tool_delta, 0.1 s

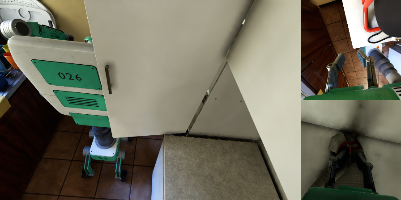R 810 908 797, 80 60 -4, -6 0 -100, 25. L -558 856 1090, 0 100 0, 100 0 -6, 36. Base. Camera 1816, 6 76 65, 100 -8 0

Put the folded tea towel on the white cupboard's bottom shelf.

R516500494500500500500 L500500500 B500500500
